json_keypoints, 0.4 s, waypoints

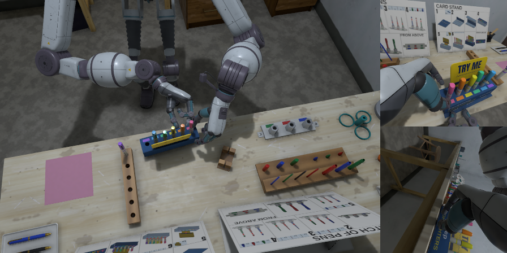R 654 182 20, 94 7 -34, -6 100 3, 8, tips 22 38 154, 23 78 155, 8 54 93. L 717 238 76, -1 -55 -83, -97 -20 14, 27, tips 21 -25 153, 22 -91 155, 9 -54 93. Base. Camera 1138 203 987, -44 1 -90, 1 100 1
{"right": {"points": [541.2, 174.0, 61.0, 654.5, 168.3, 19.6, 652.9, 195.8, 20.5], "thumb": [21.6, 38.0, 153.6], "index": [23.5, 77.9, 155.0], "middle": [8.0, 54.1, 93.1]}, "left": {"points": [717.6, 303.8, 176.2, 693.9, 232.8, 79.5, 739.9, 242.3, 72.9], "thumb": [21.3, -24.9, 153.4], "index": [21.7, -91.1, 155.1], "middle": [9.0, -54.5, 93.1]}, "base": [0.0, 0.0, 0.000]}

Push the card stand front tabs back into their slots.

{"right": {"points": [541.1, 168.1, 60.2, 654.5, 174.0, 18.8, 649.9, 201.7, 19.6], "thumb": [21.8, 37.8, 153.6], "index": [23.1, 77.9, 155.3]}, "left": {"points": [722.5, 303.8, 175.0, 699.0, 233.9, 78.2, 738.3, 239.8, 72.7], "thumb": [21.3, -29.9, 153.4], "index": [22.7, -85.2, 155.1], "middle": [8.9, -54.5, 93.2]}}
